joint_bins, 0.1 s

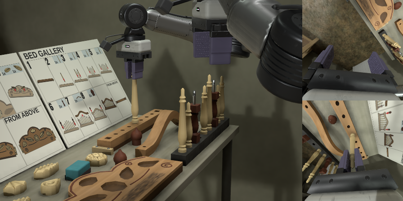R joints 82 69 -67 76 83 -105 -34, 515 -578 186, -1 0 -100, 64 -77 0, 14. L joints 95 2 -65 89 96 -115 90, 442 -77 304, 0 0 -100, 0 -100 0, 94. Torso joints 280. Base. Camera 729 793 419, -18 -96 -22, -98 19 -1

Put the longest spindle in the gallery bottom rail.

128 128 128 128 128 128 128 97 128 128 128 128 128 128 128 255 128 128 128 128
